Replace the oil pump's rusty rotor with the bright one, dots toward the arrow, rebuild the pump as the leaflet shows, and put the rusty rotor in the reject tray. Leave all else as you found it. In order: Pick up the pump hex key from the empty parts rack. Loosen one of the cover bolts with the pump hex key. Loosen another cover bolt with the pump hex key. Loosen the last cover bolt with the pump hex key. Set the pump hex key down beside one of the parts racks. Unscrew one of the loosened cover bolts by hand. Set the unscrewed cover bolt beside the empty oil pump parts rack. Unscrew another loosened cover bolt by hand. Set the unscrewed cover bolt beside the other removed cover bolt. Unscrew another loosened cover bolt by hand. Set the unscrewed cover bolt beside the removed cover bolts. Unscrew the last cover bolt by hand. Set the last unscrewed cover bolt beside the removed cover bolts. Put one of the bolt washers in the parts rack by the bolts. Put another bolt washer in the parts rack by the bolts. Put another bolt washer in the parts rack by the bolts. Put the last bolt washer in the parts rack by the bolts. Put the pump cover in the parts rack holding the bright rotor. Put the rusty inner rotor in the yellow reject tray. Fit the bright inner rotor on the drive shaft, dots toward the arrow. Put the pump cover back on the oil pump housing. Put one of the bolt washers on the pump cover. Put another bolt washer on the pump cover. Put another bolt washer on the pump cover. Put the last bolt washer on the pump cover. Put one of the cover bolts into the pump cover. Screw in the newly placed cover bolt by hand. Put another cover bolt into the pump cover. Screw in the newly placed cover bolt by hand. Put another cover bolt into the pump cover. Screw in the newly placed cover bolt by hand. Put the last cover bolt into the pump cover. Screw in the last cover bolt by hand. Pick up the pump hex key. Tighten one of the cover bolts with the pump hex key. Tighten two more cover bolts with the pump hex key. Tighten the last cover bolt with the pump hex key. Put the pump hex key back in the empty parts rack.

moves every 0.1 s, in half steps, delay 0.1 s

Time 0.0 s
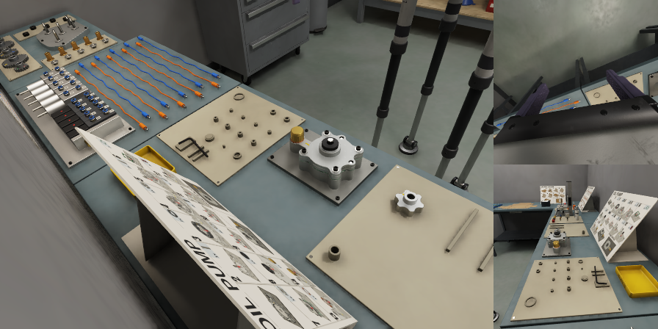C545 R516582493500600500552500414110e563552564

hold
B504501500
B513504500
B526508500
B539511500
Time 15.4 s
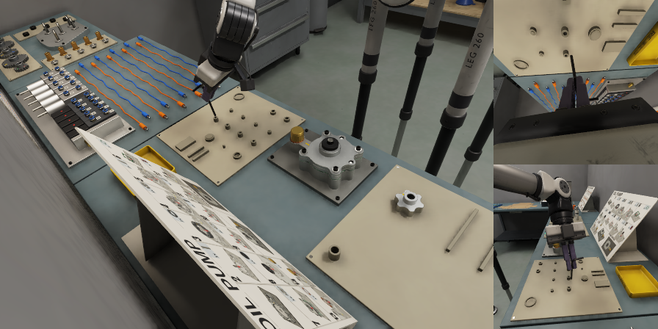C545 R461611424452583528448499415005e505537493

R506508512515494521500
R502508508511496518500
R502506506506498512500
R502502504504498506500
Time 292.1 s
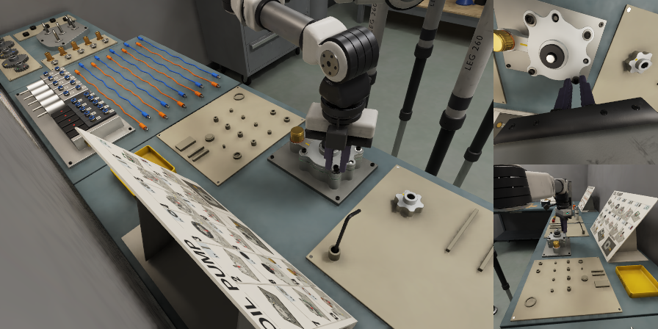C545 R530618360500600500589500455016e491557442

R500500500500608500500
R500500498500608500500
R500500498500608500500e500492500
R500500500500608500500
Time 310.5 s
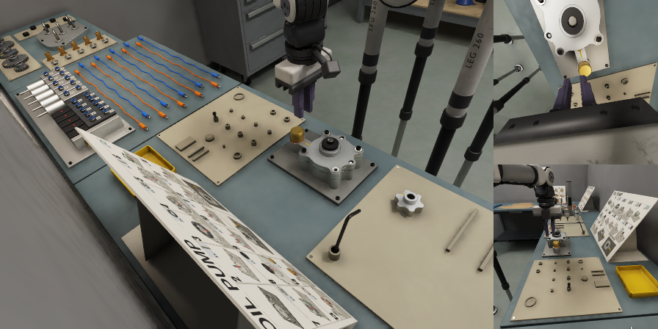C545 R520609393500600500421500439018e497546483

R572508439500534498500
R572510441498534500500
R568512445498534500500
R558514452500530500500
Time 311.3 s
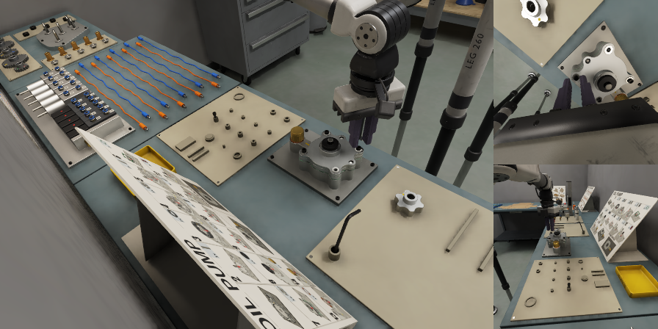C545 R544615373500600500402500479018e493541447

hold
hold
hold
R498504500
R498510498
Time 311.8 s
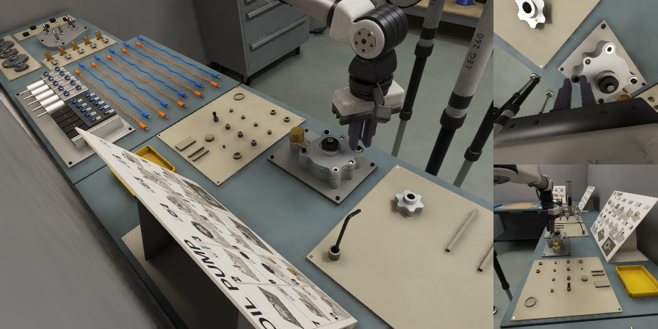C545 R544617373501600500402501481018e493542446

R498510498
R498508500
R498504500
hold
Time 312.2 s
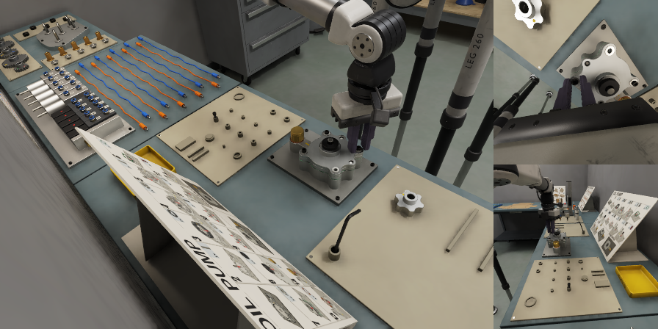C545 R543618373500600500402501481018e493543446

hold
hold
R502500502
hold
R502502500
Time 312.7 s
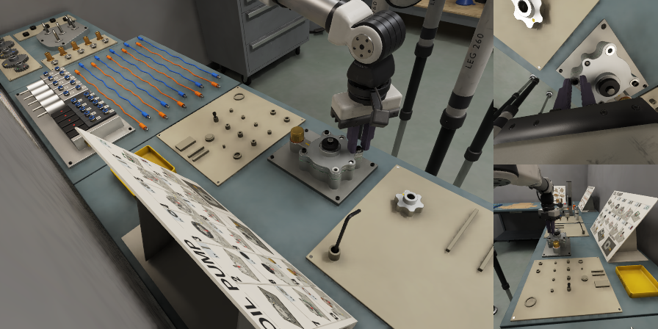C545 R544619373501600500402501481018e493543446

hold
R500500500
hold
R500500500498500500493
hold
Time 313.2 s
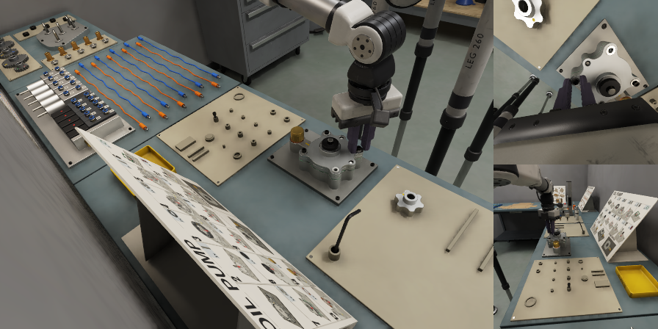C545 R544619373500600500402501481018e493543446

R500500500500500500500
R500500500500500500495
R500500500500500500497
hold
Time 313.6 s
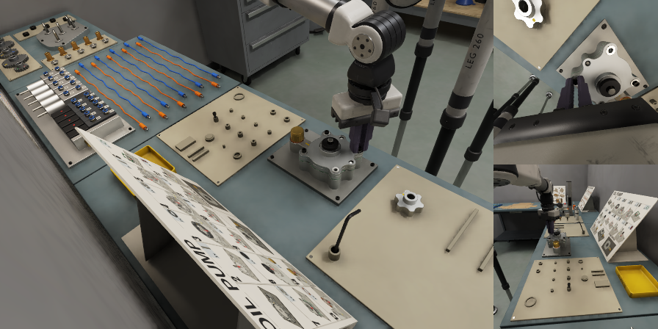C545 R544619373500600500402500481009e492543446

R500500500500496500500
R500500500500476500497
R500500500500452500500
R500500500500426500500
R500500500500406500500
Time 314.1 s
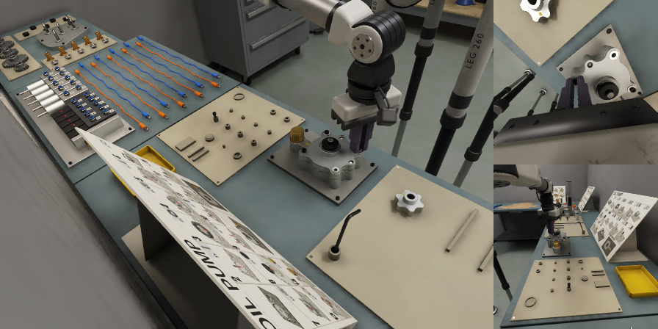C545 R544619373500600500407500464009e492544447

R500500500500396500500
R500500500500396500500
R500500500500396500500
R502500502500396500500
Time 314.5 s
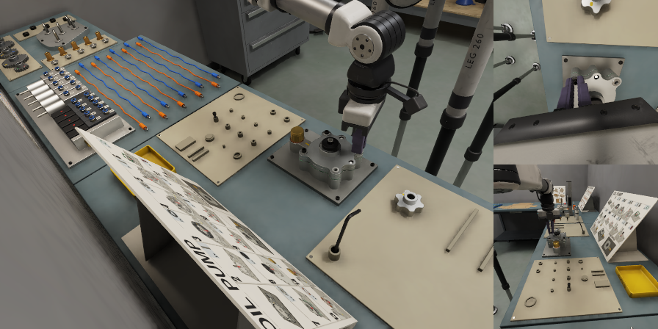C545 R544619373500600500456500410009e492547447

R502500500500396500500
R502500500500396500500
R502500500500396498500
R502498500500396498500
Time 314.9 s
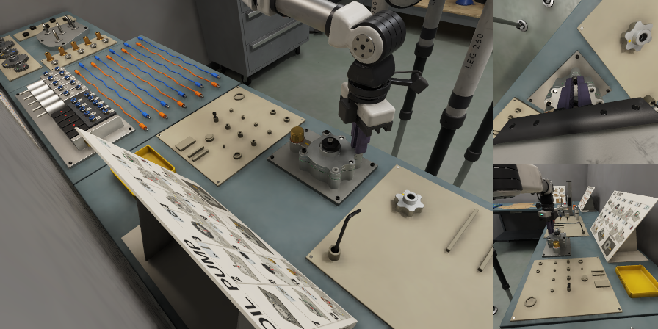C545 R544619373500600500532500405009e491550446

R502498500500396500500
R502498500500396500500
R502498500500396498500
R502498500500400498500
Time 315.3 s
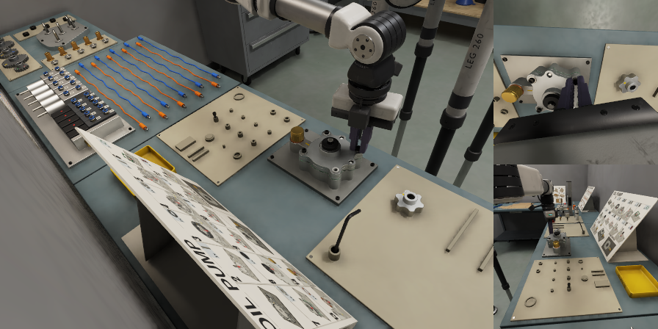C545 R544619373500600500590500456009e491553446

R502498500498416500500
R502498502498436500500
R502498502500466500500
hold
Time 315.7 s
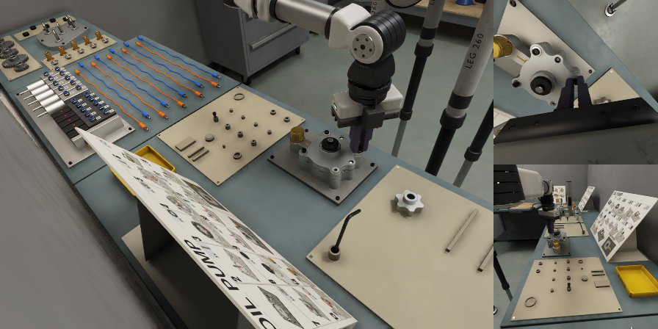C545 R544619374500600500599500517009e490555446

hold
R500500500500500500500
hold
hold
hold
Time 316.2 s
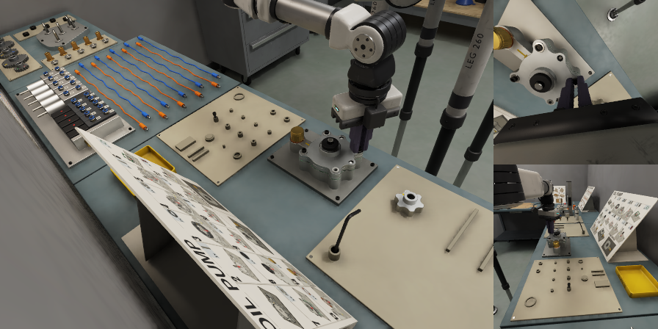C545 R544619374500600500598500522009e490555446

R500500500500500500506
hold
hold
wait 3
R500500500500502500500
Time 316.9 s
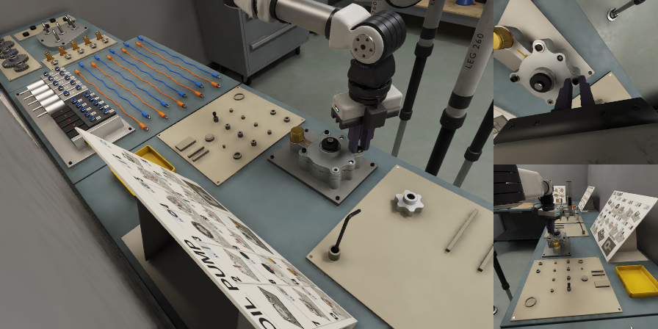C545 R544619374500600500598500522015e490555446

R500500502500520498500
R500498502500544498500
R500498502502572500500
R500500500502596500500
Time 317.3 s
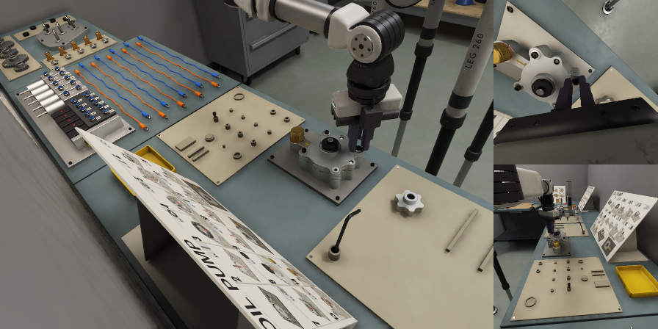C545 R544618374501600500600499499015e490555447

R502500500500606500500
R502500500500608500500
R500500500500608500500
R500500498500608500500
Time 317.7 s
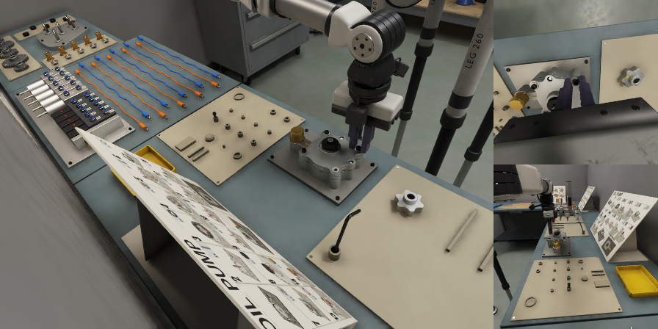C545 R544619374501600500570500428015e491552447

R500502498500606500500
R500502500500606500500
R500500500500608500500e502490500
R500500500500608500500
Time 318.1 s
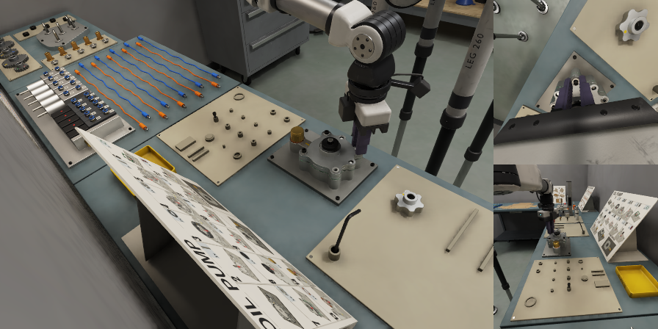C545 R544619373500600500496500400015e491548447

R498500500500608500500
R498500500500608500500
R500500500500608500500
R500500500500608500500
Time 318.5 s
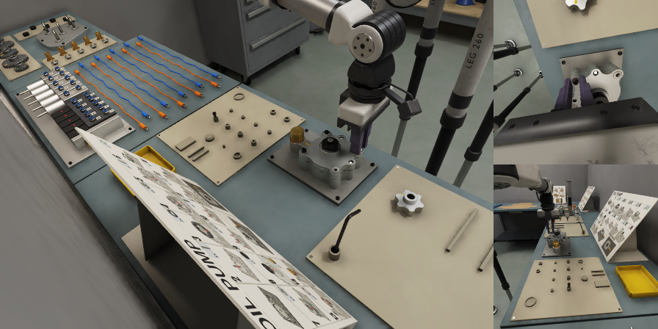C545 R544619373500600500425500434015e492545447

R500500500500608500500
R500500500500606500500
R500500500500606500500
R500500500500608500500
